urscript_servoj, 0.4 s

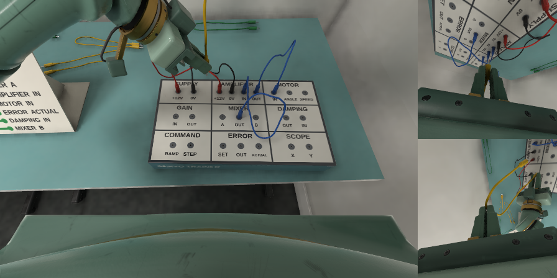R joints 143 16 -67 97 142 -135 38, 449 -20 549, 66 11 -74, -74 -7 -67, 2. L joints 82 34 -61 124 103 -92 40, 458 12 233, 20 -57 -79, 95 32 0, 10. Torso joints 222. Base. Head 0 66. Camera 177 0 502, 40 0 -91, 0 -100 0
servoj([2.4904, 0.2767, -1.1611, 1.6996, 2.4834, -2.3628, 0.6672]) # right
rq_move(249) # right
servoj([1.4395, 0.5851, -1.0605, 2.1659, 1.8035, -1.6107, 0.7067]) # left
rq_move(231) # left
set_torso([0.222])
set_base([0.000, 0.000, 0.0000])
set_head([0.0006, 1.1536])

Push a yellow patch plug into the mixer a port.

servoj([2.3437, 0.3674, -1.0274, 1.8523, 2.4307, -2.3504, 0.4844]) # right
rq_move(255) # right
servoj([1.4299, 0.5550, -1.0844, 2.1757, 1.7599, -1.6070, 0.7405]) # left
rq_move(255) # left
set_base([0.000, 0.000, -0.0006])
